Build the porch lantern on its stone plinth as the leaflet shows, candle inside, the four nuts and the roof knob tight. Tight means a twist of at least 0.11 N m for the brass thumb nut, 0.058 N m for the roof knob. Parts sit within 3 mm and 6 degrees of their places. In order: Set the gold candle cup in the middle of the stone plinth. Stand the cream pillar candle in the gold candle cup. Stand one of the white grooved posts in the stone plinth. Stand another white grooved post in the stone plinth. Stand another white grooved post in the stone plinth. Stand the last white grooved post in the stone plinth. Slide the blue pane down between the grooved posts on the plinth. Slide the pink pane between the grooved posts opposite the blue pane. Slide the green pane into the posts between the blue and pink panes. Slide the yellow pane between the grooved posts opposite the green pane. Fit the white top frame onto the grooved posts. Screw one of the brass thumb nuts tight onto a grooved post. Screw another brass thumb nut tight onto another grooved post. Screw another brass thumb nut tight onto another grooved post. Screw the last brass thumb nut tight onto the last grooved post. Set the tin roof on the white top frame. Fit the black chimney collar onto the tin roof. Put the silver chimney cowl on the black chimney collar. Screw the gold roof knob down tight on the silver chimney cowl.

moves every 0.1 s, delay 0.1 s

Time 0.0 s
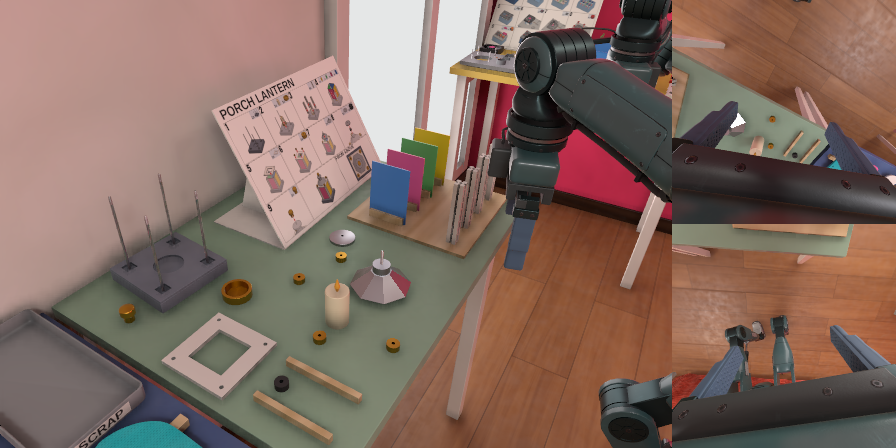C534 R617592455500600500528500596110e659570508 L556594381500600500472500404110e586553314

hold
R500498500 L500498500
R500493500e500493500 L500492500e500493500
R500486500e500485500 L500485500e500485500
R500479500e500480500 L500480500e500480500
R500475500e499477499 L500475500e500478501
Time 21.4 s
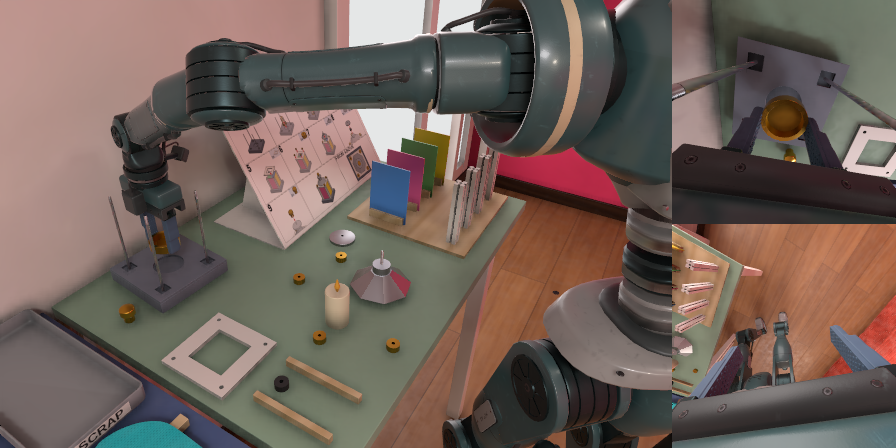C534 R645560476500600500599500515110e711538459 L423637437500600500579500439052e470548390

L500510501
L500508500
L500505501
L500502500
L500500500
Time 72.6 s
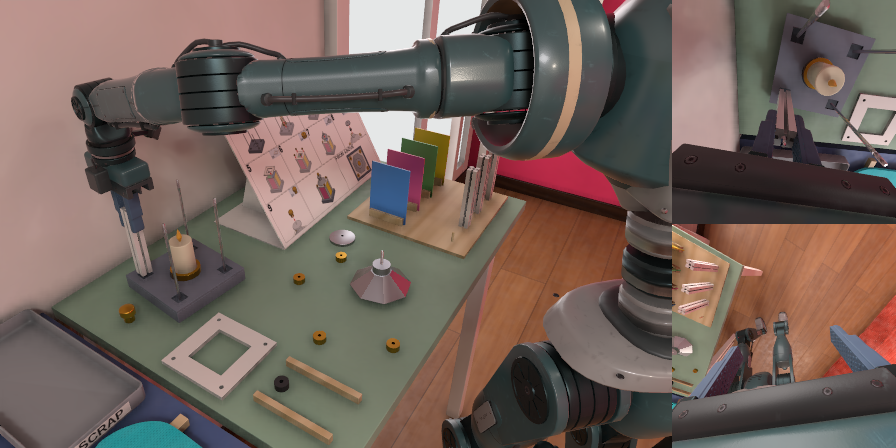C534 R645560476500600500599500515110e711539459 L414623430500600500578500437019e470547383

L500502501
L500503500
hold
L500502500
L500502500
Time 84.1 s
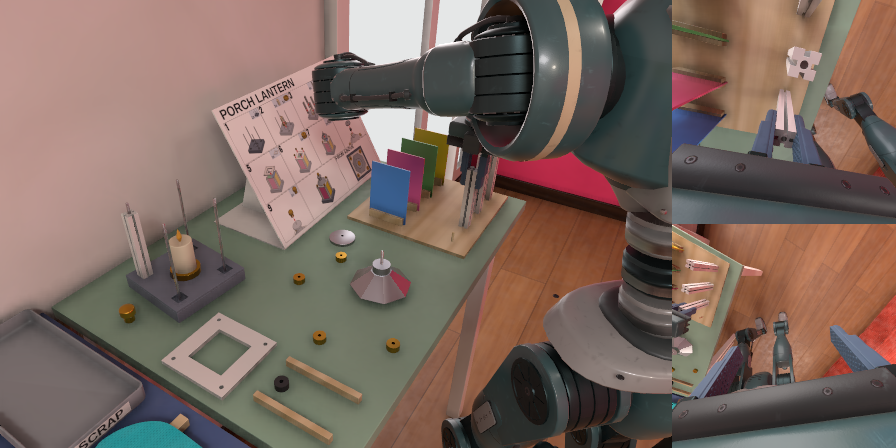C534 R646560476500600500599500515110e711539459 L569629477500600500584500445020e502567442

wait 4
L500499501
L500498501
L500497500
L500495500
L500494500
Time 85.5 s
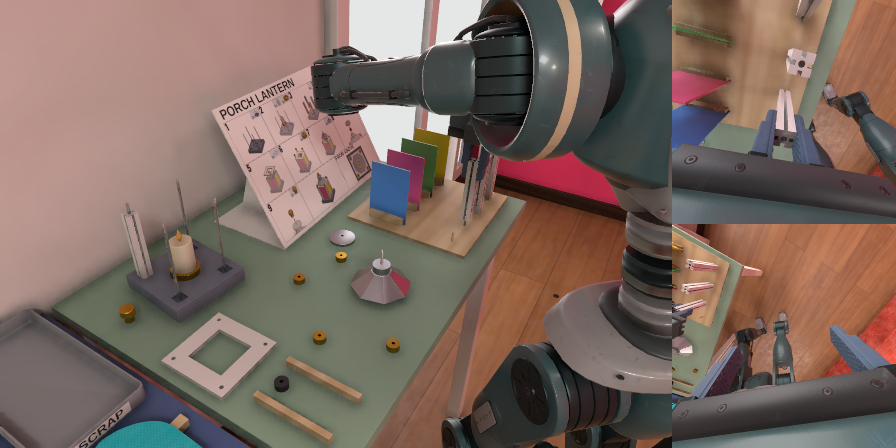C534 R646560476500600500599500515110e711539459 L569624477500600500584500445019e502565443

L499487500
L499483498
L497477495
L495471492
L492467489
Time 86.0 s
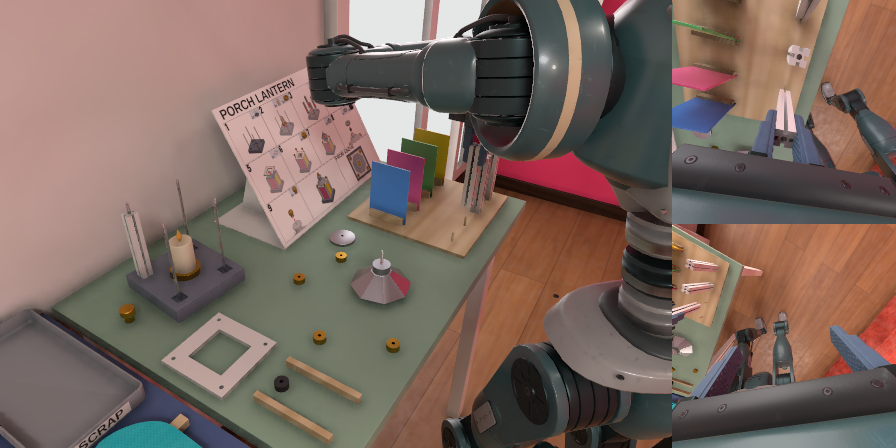C534 R646560476500600500599500515110e711539459 L568614476500600500584500445019e501562443

L490467487
L487471487
L485476487
L481480485
L477482483500501500500
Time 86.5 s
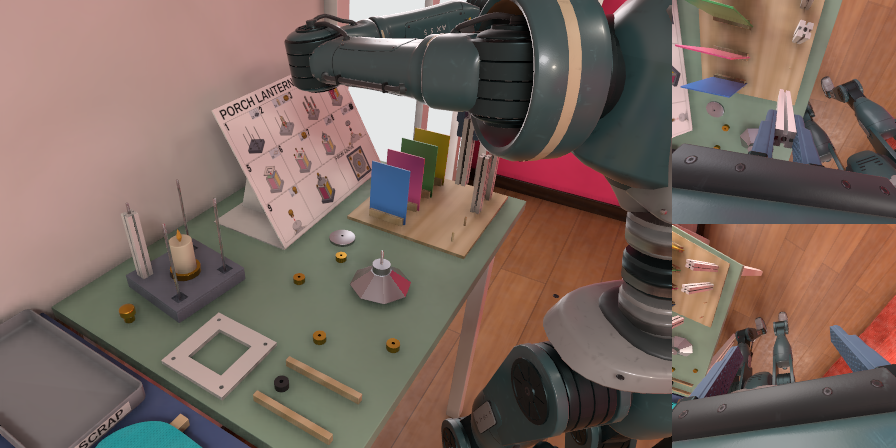C534 R646560476500600500599500515110e711539459 L561598469500600500584500445019e494554439

L472483481499502500500
L467483481499502500500
L463483480500502500500e473487462
L459484478500502500500e475487456
L456485479499502500500
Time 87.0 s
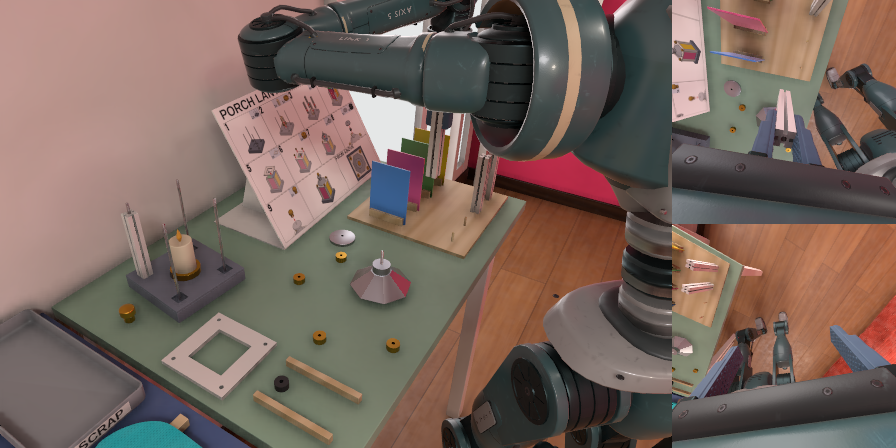C534 R646560476500600500599500515110e711539459 L543588458500600501582500442019e480548423

L455486481499503500500
L454488481499503501500
L455489481500502501500
L454490482500502500500
L455491485499502500500
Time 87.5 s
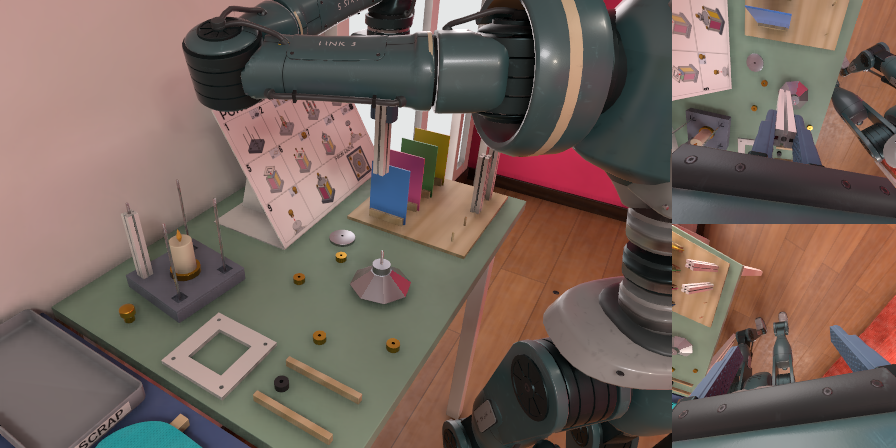C534 R646561476500600500599500515110e711538459 L518581447500600500579500439019e470543394

L457493489
L459495491500501501500e502499470
L460496493
L461497494
L460498496
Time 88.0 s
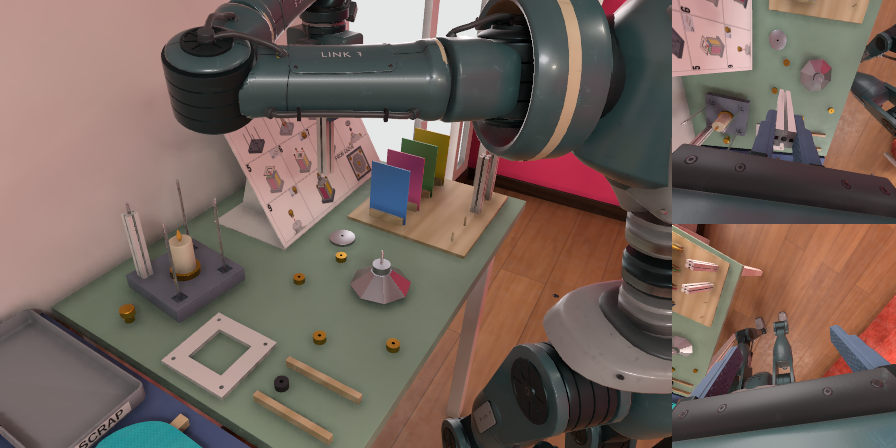C534 R646560476500600500599500515110e711539459 L494578441500600500578500437019e470541374

L459498498
L458498500
L456499502
L455500503
L456499503
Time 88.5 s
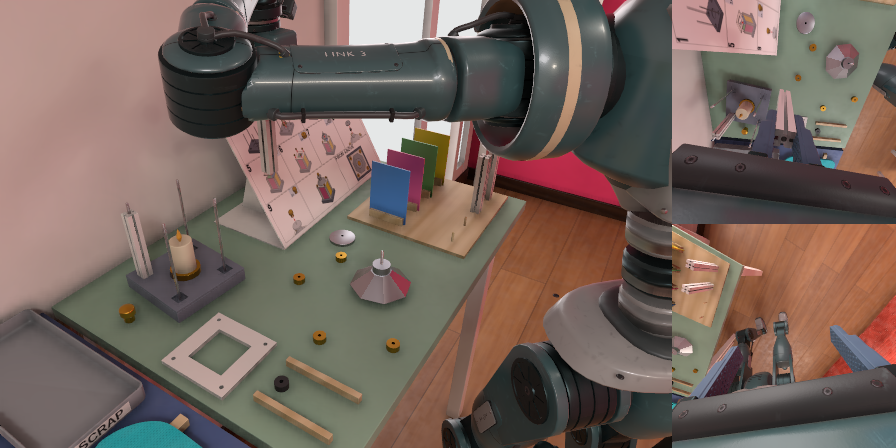C534 R646560476500600500599500515110e711539459 L470577441500600500578499437019e471540368

L459498505
L460498506
L463499507
L466500507
L471501507
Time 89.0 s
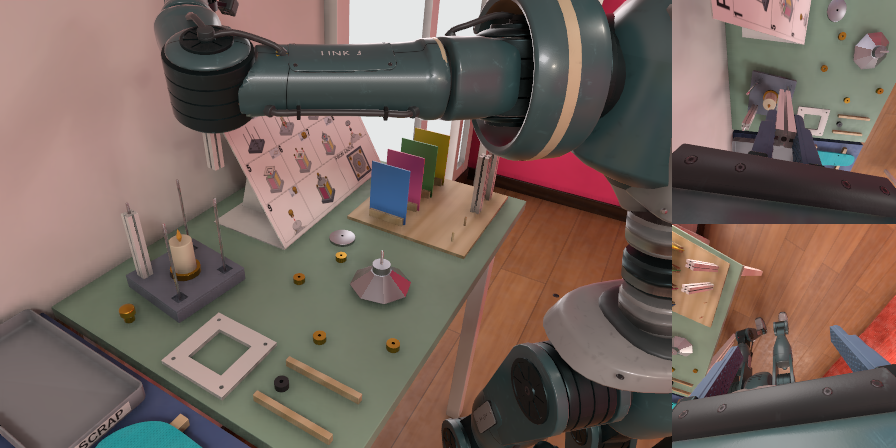C534 R646560476500600500599500515110e711539459 L448576444500600500578499437019e470541374

L476501508
L479501509
L481503509e500501517
L482505508e500499516
Re501499498 L484506507e500499515
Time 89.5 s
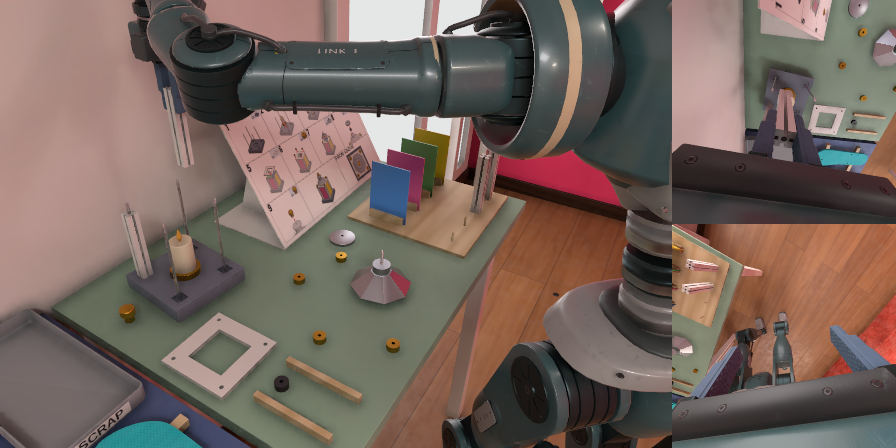C534 R645560476500600500599500515110e711539459 L435577448500600500578500437019e469543384

L488507506
L492506505
L497506502
L500506500
L500505500
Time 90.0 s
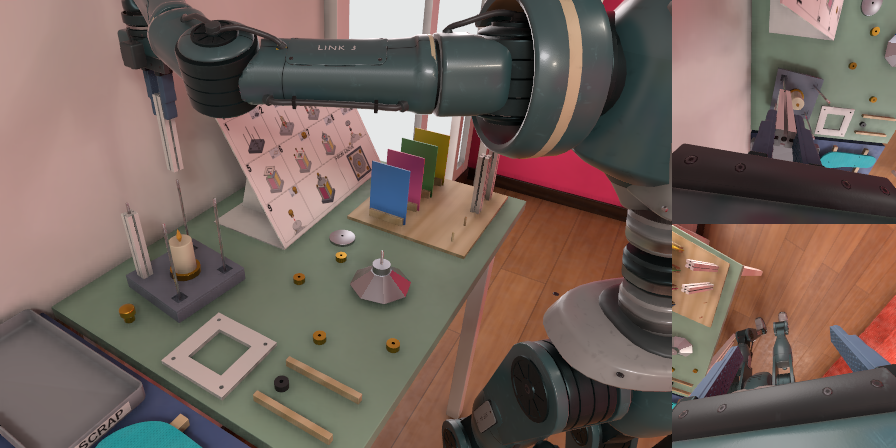C534 R646560476500600500599500515110e711538459 L430581450500600499578500437019e470543389

L500505500
L500504500
L500503500
hold
hold
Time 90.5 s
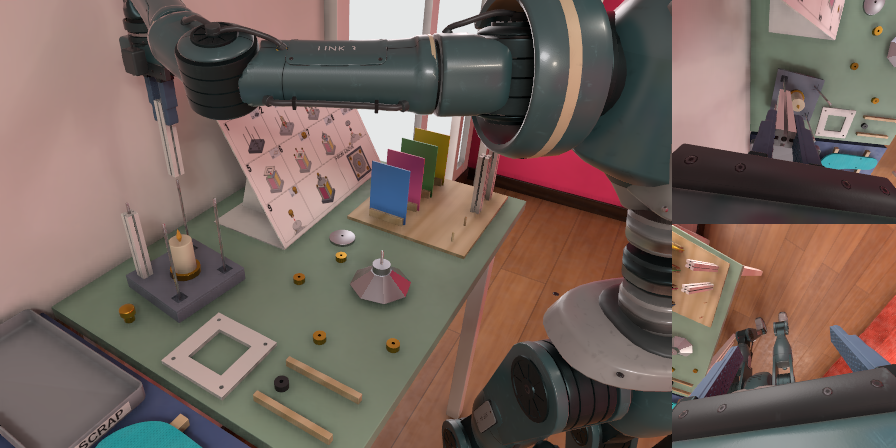C534 R646560476500600500599500515110e711538459 L430583450500600500578500437019e470543388

hold
L500500499
hold
L500501499
L500502500
L500503500
hold
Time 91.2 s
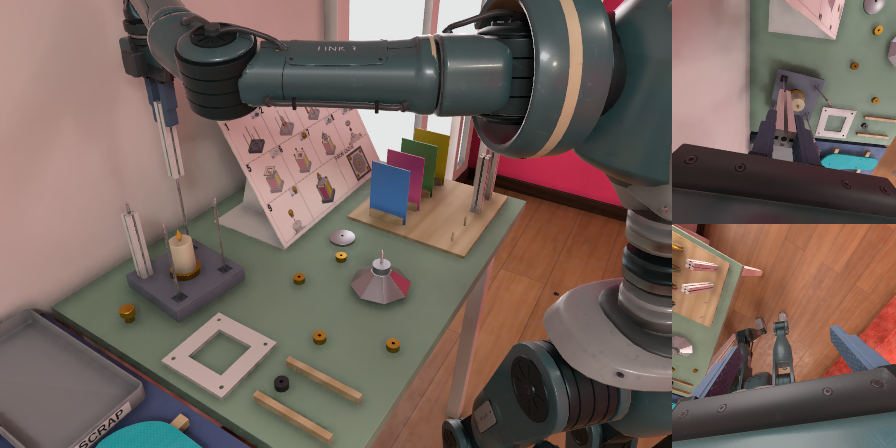C534 R645560476500600500599500515110e711538459 L430584450500600500578500437019e470543388

L500502499
L500502499
L500502500
L500503500
L501503500
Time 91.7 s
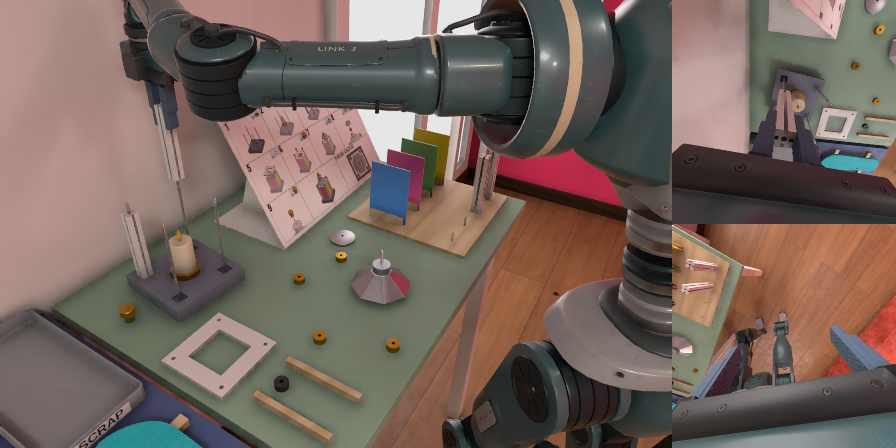C534 R645560476500600500599500515110e711538459 L430585450500600500578500437019e469543387

L501502500
L500502500
hold
L500502500
L500502500
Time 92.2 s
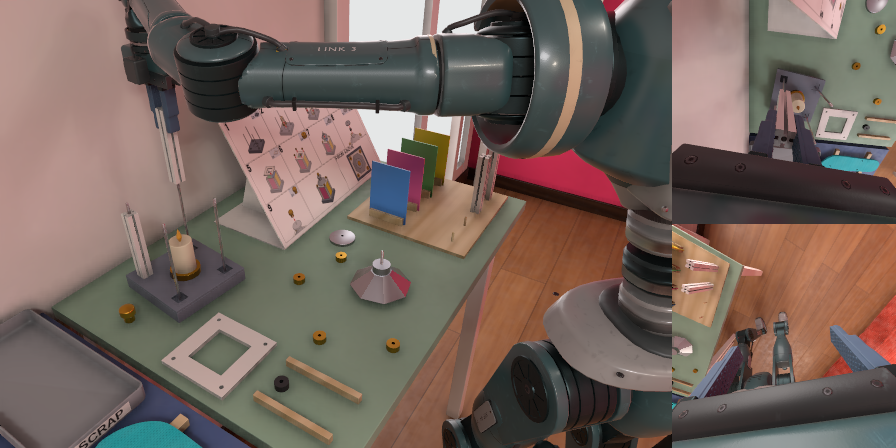C534 R646560476500600500599500515110e711538459 L430586450500600500578500437019e469544387

hold
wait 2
L500501500
L500502500
L500503500
L501504500
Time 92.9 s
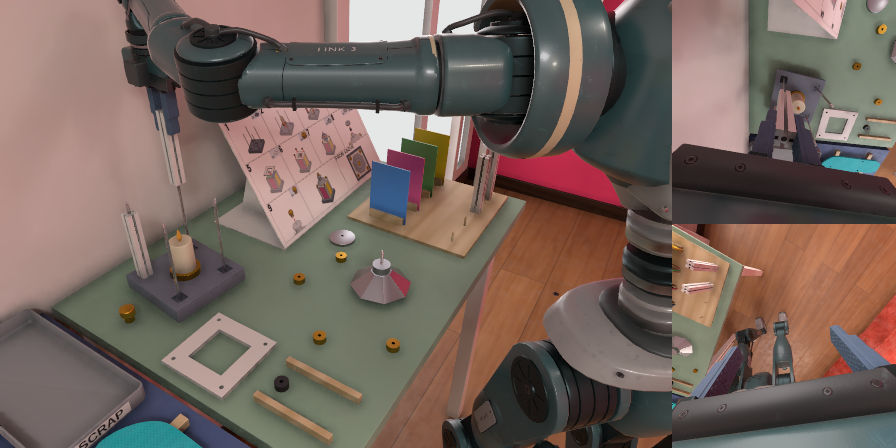C534 R646560476500600500599500515110e711538459 L430587450500600500578500437019e469544387

L501504500
L500504500
L500504500
L500504500
L500504500
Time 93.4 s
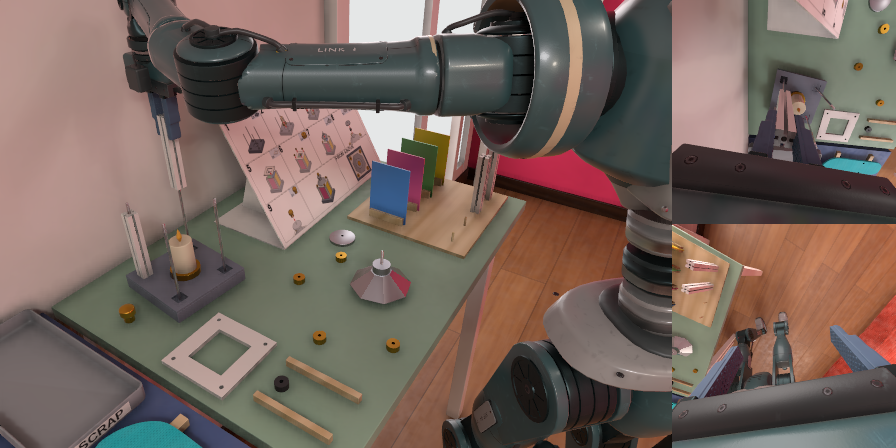C534 R646560476500600500599500515110e711538459 L431590450500600500578500437019e469544386

L500505500
L500507500
L499509501
L499511501
L499513500
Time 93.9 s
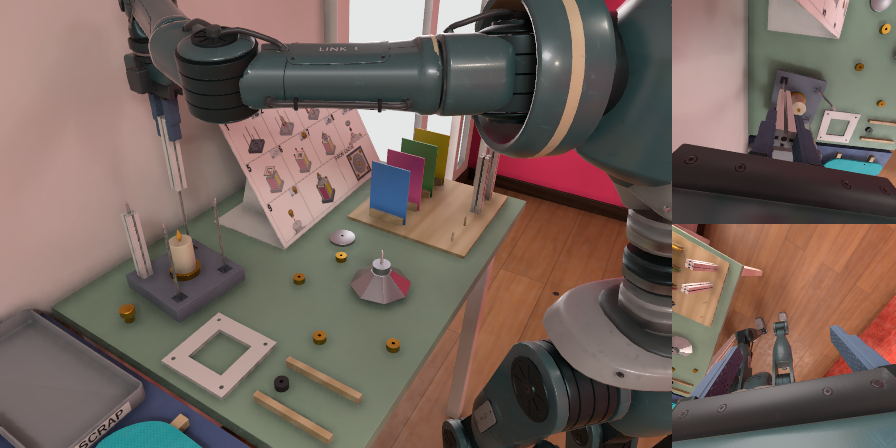C534 R646560476500600500599500515110e711538459 L431590450499600500578501437019e469544386

L499515500
L499510500
L500503500
L501503500
L500505501
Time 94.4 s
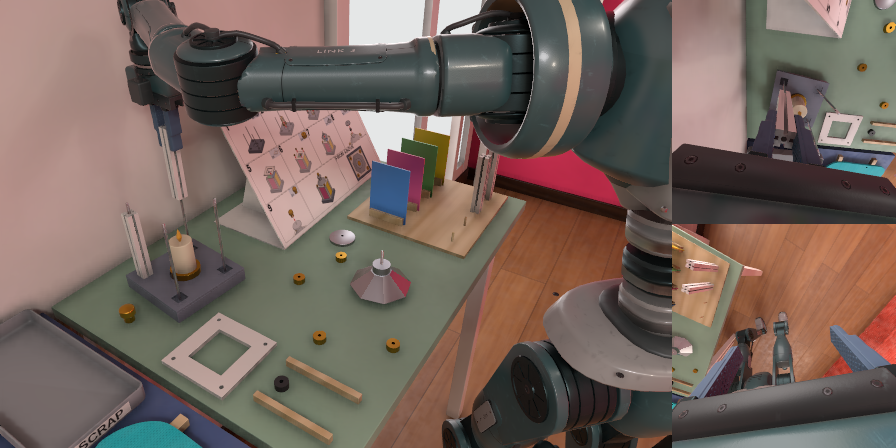C534 R646560476500600500599500515110e711538459 L430595450500600500578500437020e469545386

L499505500
L500504500
L500504500
L500505500
L500506499
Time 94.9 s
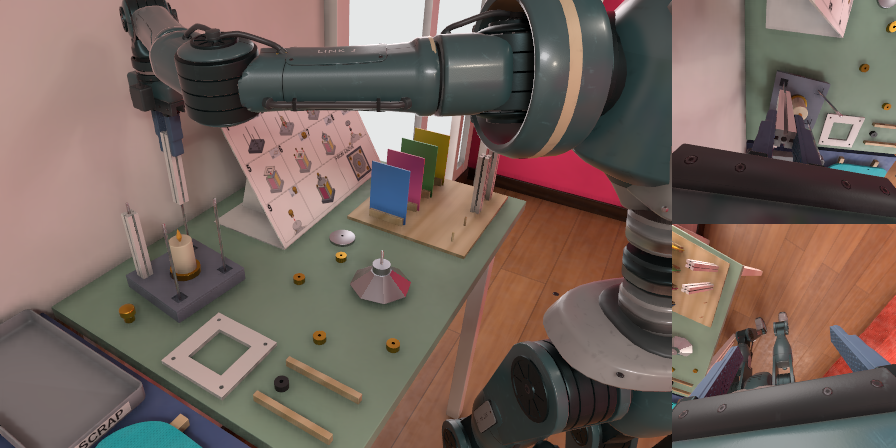C534 R646560476500600500599500515110e711538459 L430597450500600500578500437019e469545386

L500505499
L500505500
L500505500
L500505500
L500505500
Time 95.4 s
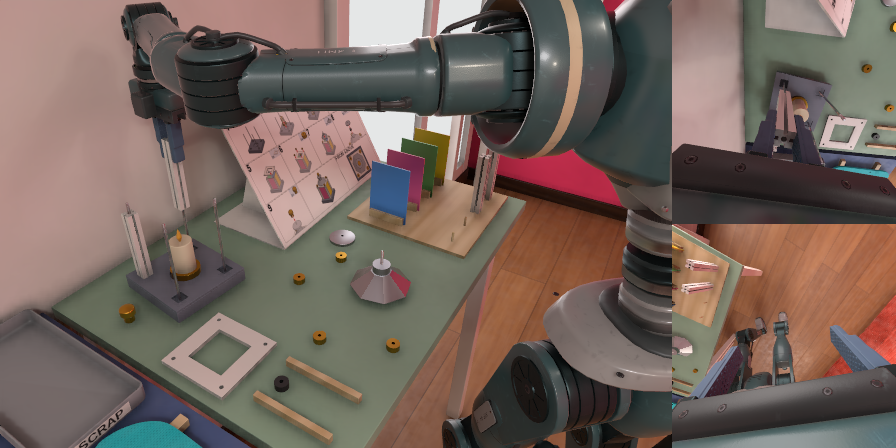C534 R646560476500600500599500515110e711538459 L430600450500600500578500437019e469545386

L500505500
L500505500
L500505500
L500505500
L500505500
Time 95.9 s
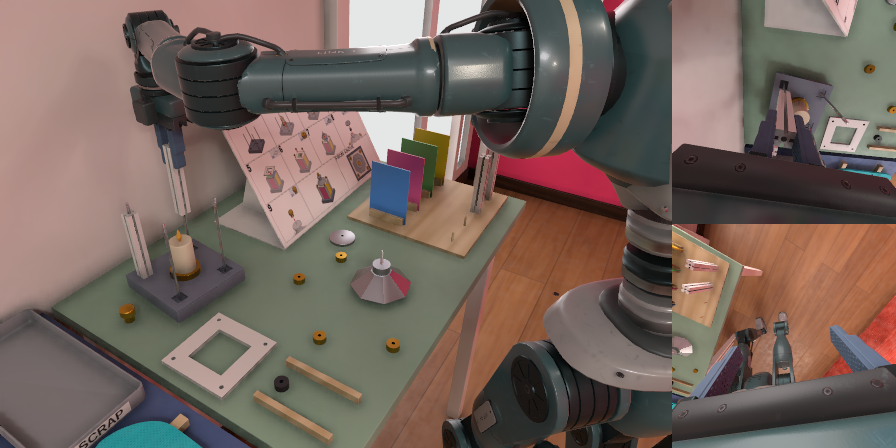C534 R646560476500600500599500515110e711538459 L430603450500600500578500437019e469546386

L500505500
L500506499
L499506499
L499506500
L500506500
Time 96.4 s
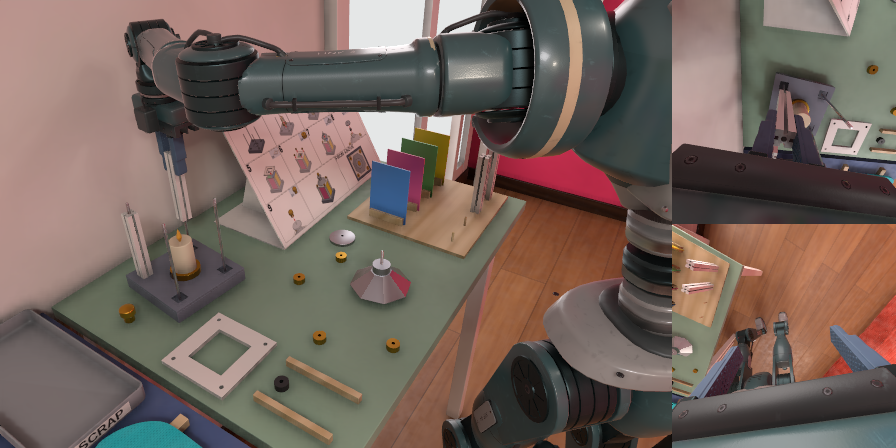C534 R646560476500600500599500515110e711538459 L430606450500600500578500437019e470546386

L500506500
L500506500
L500506499
L500506499
L500505500
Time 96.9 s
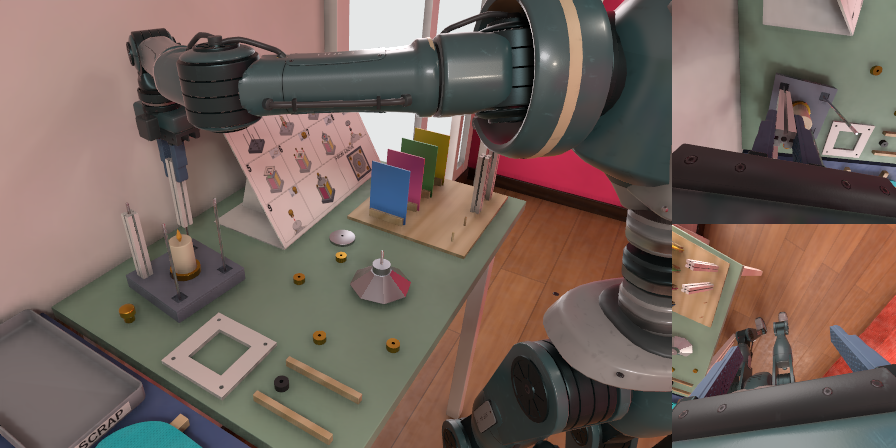C534 R646560476500600500599500515110e711538459 L430610450500600500578500437019e470547386

L500506500
L500506500
L500506500
L500506500
L500506500
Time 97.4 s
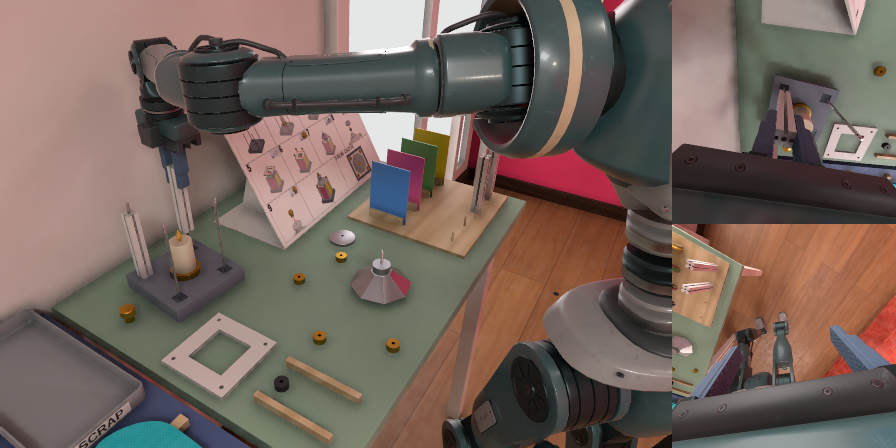C534 R646560476500600500599500515110e711538459 L430613450500600500578500437019e470548387

L500506500
L500507500
L500507500
L500507500
L500507499
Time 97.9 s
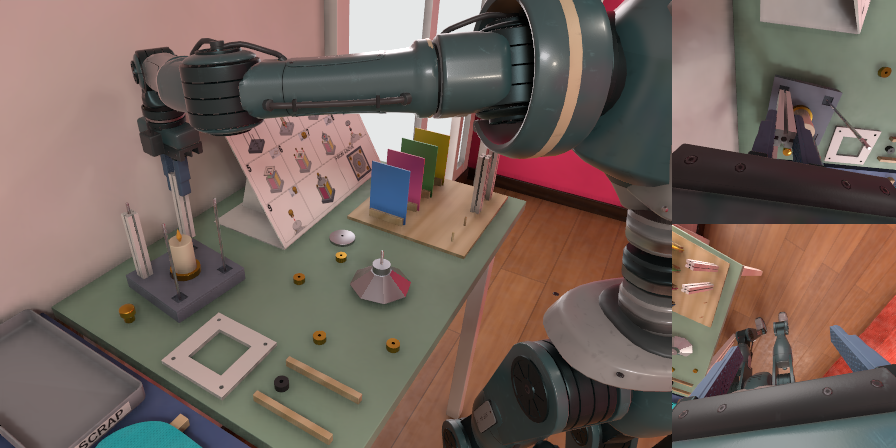C534 R645560476500600500599500515110e711538459 L430617450500600500578500437019e470549387

L500507499
L499507500
L500508500
L500507499
L500505499
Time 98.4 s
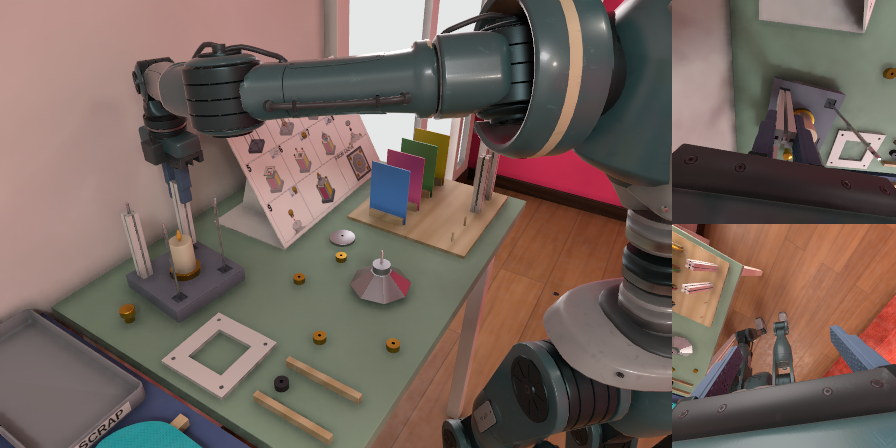C534 R646560476500600500599500515110e711538459 L430621450500600500578500437019e470550388

L500504500
hold
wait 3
L500501500
hold
L500502500
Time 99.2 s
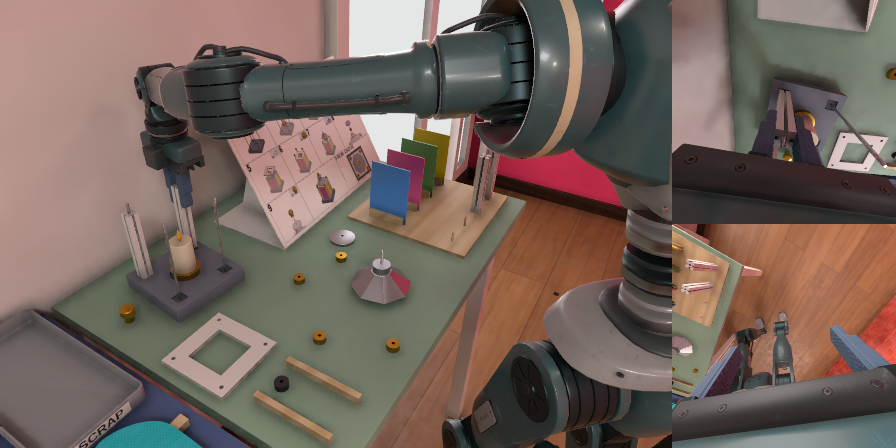C534 R646560476500600500599500515110e711538459 L430623450500600500578500437019e470550389

L500502500
L500502500
L500502500
L500502500
L500502500
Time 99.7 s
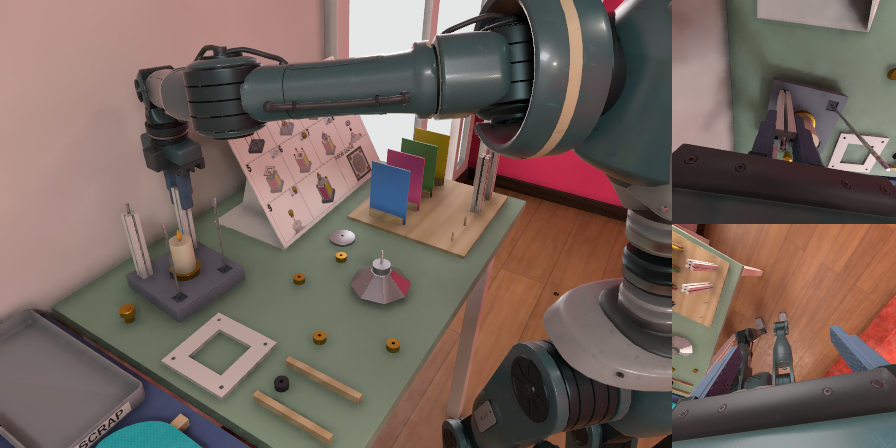C534 R646560476500600500599500515110e711538459 L430624450500600500578500437019e470550389

L500502500
L500502500
L500502500
L500503500
L500502500499500500500
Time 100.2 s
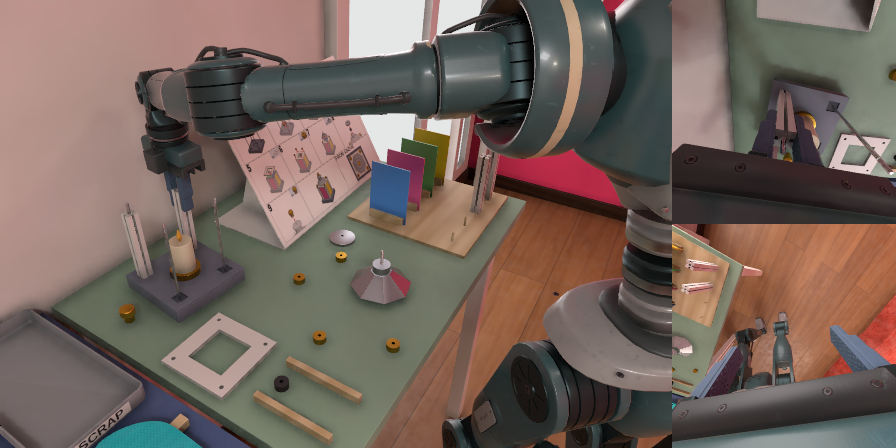C534 R646560476500600500599500515110e711538459 L430625450500600500578500437019e470551389

L500502500
hold
hold
L500502500500500500516
hold
hold
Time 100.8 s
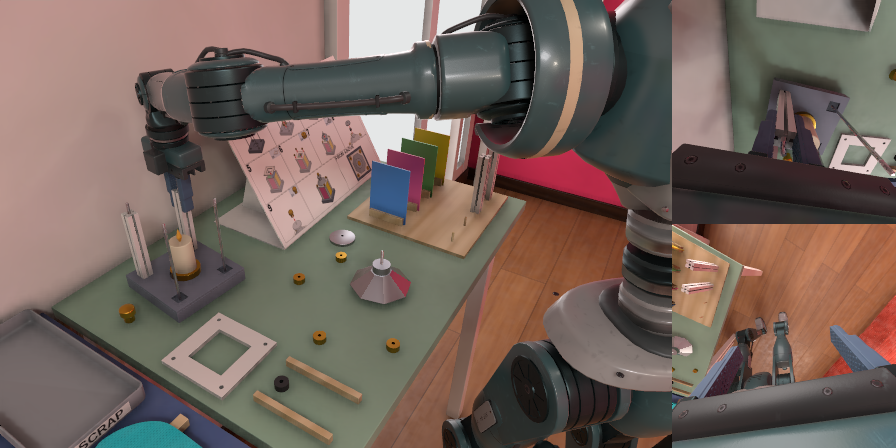C534 R646560476500600500599500515110e711538459 L430625450500600500578500437020e470551389

hold
hold
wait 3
L500498500
L500496500
L500494500
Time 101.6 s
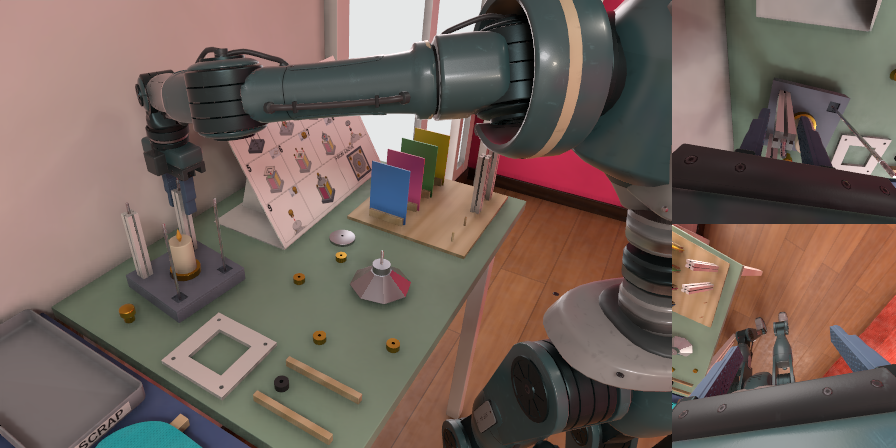C534 R646560476500600500599500515110e711538459 L430625450500600500578500437035e470551389

L500492500
L500490500
L500489500
L500489500
L500488500499500500505
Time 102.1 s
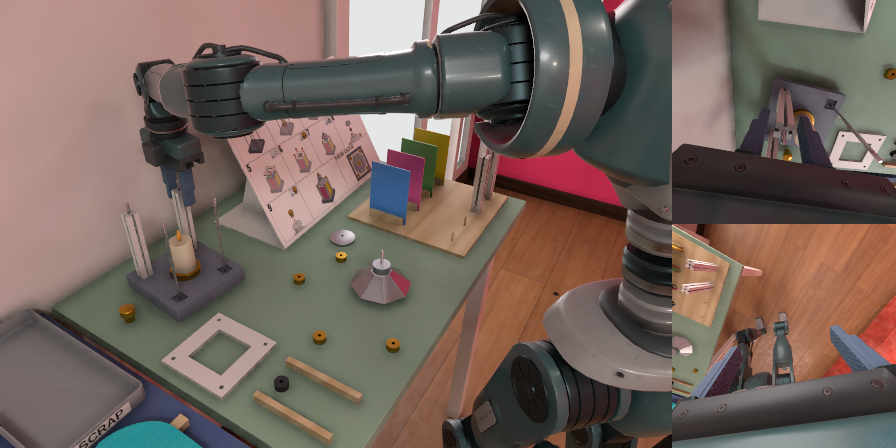C534 R646560476500600500599500515110e711538459 L430620450500600500578500437035e470550388

L500486501
L500485501
L500483500501500500500
L499482500
L499485499
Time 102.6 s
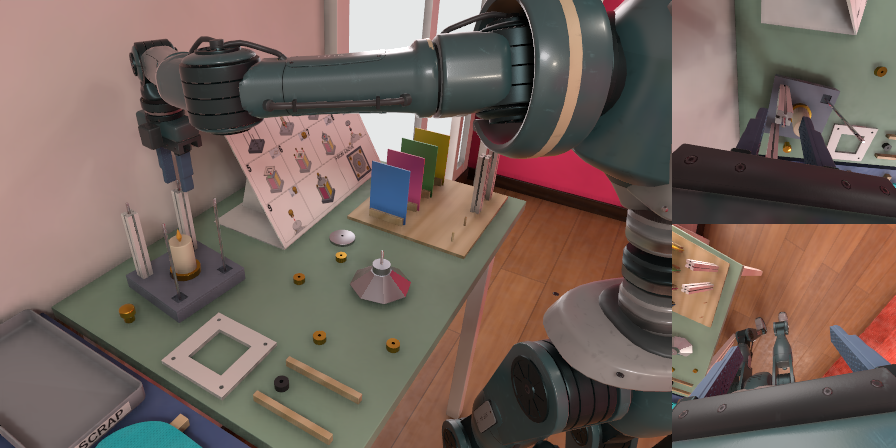C534 R646560476500600500599500515110e711538459 L430612450500600500578500437040e470548387

L500491499
L500495500500500500505
hold
hold
L500501500500500500497
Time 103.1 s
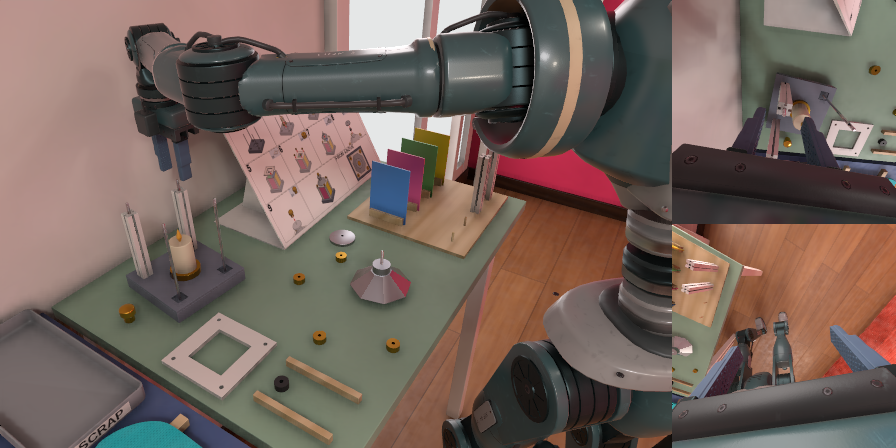C534 R646560476500600500599500515110e711538459 L430607450500600500578500437045e470547386

hold
hold
hold
L508496492
L517491484
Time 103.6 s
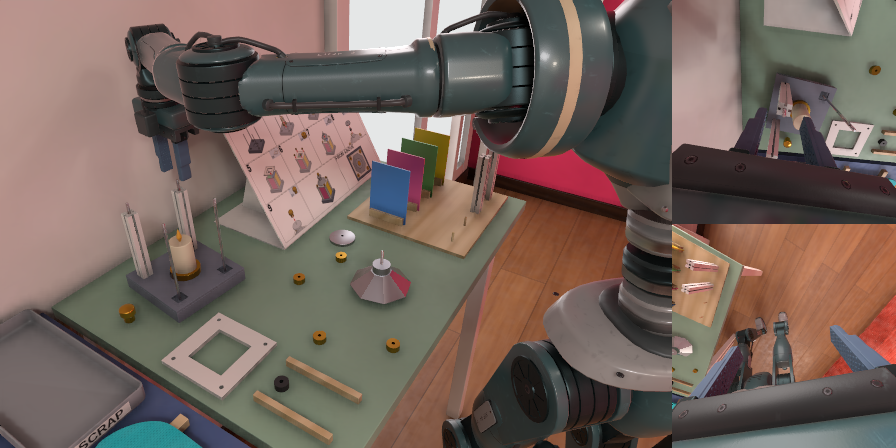C534 R646560476500600500599500515110e711538459 L430608450500600500578500437042e470547386

L525487476
L532486473e503486462
L535486474e505489463
L534487478
L531491481
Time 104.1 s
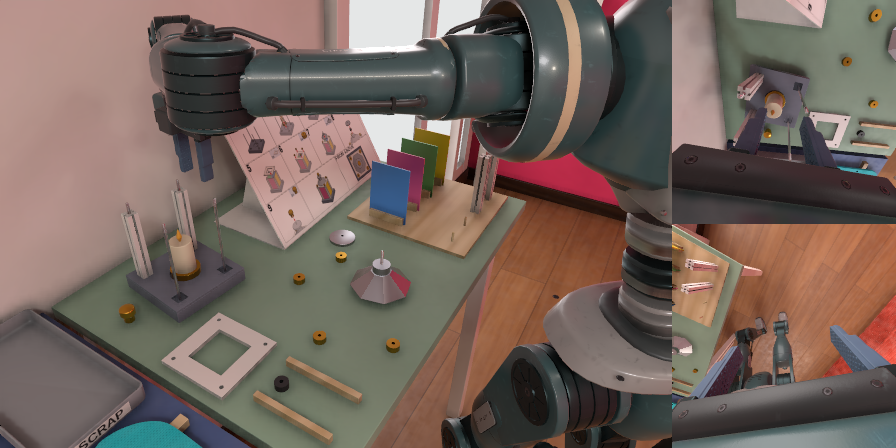C534 R646561476500600500599500515110e711539459 L445601438499600500578501437042e471540368

L529496483
L529499488
L530501493
L532501498
L534500504500499499504
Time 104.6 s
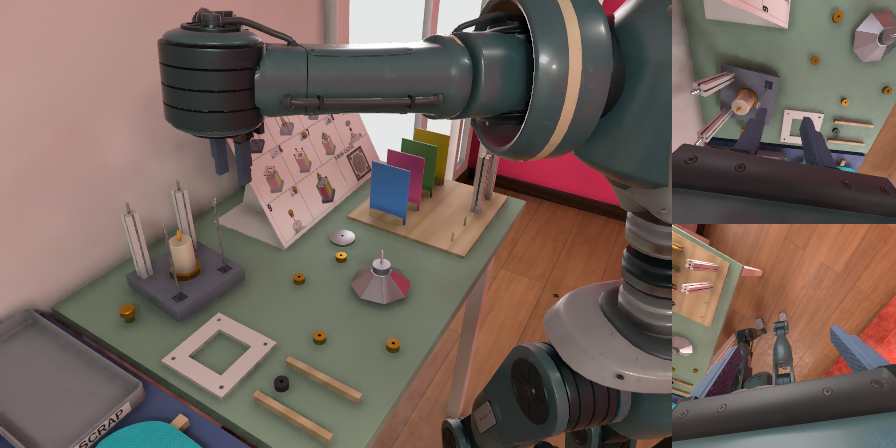C534 R646560476500600500599500515110e711539459 L461599430499600500578501437042e475535356

L537500509
L539501513499499500500
L541501518499498500500
L543500522
L543501525500499499500
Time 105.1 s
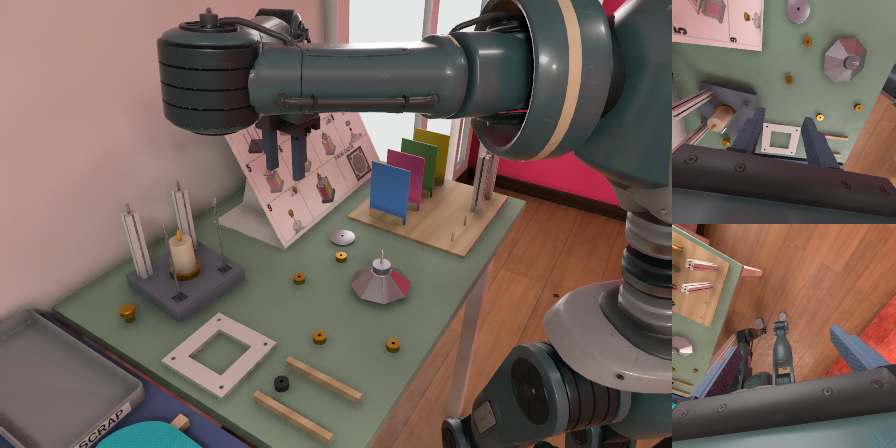C534 R646560476500600500599500515110e711539459 L483599436499600500579500439046e473537362

L544502528500498499500
L544502531
L544502532500499500500e498517552
L544501532501498500500e503515554
L543501532501498500505e508515555
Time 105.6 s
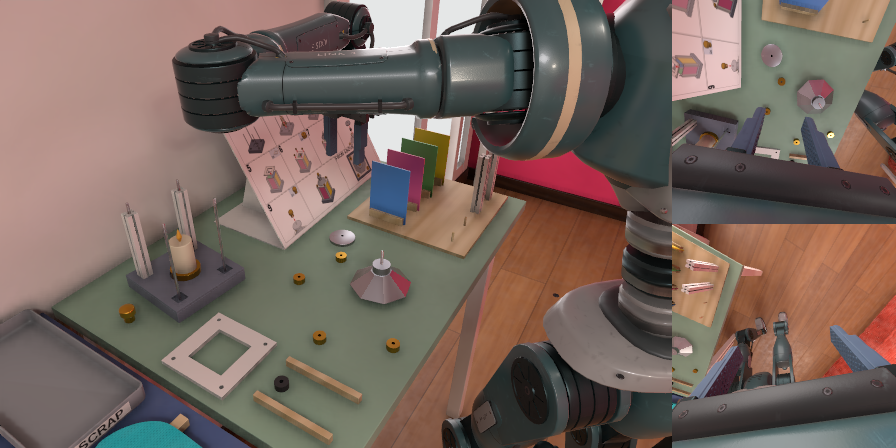C534 R645560476500600500599500515110e711538459 L507600451500600499581500441046e470546387

L543501532500498500500e513515556
L542502532e517512553
L540503530500499500500
L538503528501499500500
L538503527501499500500
